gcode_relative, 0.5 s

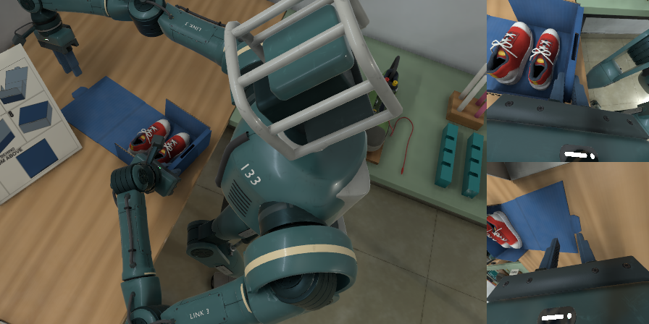R 514 -470 884, -29 25 -93, 70 -61 -38, 34. L 248 -159 854, -44 -55 -71, -75 66 -5, 14. Base. Camera 263 450 1838, -17 -53 -83, -99 10 13

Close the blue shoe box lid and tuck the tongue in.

T2 G91 G1 X-1.4 Y0.2 Z-0.4 A-1.3 B-1.3 C0.0 S0.0
